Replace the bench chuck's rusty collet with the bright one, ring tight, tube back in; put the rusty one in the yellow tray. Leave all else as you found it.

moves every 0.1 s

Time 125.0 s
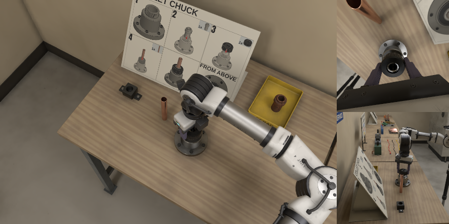C562 R517738360501600499581500558058e584689301

R499502500501546500500
R500502500501555500500
R500502500500556500500
R500502500500556500500
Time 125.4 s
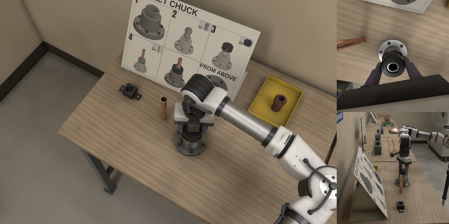C562 R517738360500600500598500482058e585687300

R500502500500556499500
R500502500500556499500
R500502500500557499500
R500502500500557499500
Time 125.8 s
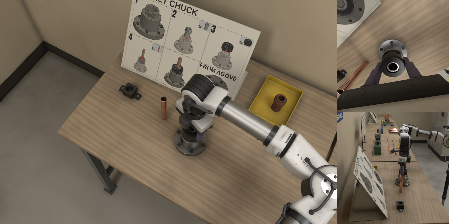C562 R517739360499600500553500415058e585684300

R500502500500556499500e498493500
R500502500500556499500
R500502500500557499500
R500502500499557499500
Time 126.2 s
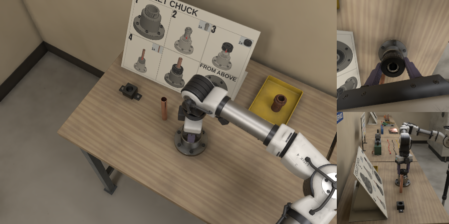C562 R517739360500600500474500403058e584680299

R500502500499556499500
R500502500500556500500
R500502500500557500500
R500502500500557500500
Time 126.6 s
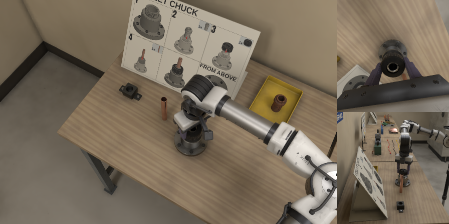C562 R517739360500600500411500454058e583675298

R500502500500556499500
R500502500500556499500
R500502500499557499500
R501502500499557499500e497494500
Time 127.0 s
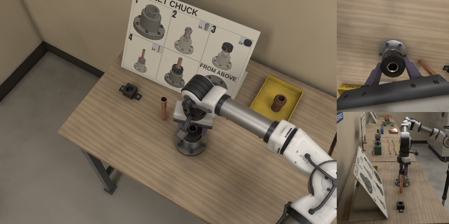C562 R517739360499600500406499534058e582670298

R501502500500556499500e501504501
R501502500500556499500
R501502500499557499500e498497501
R501502500499557499500e500504502
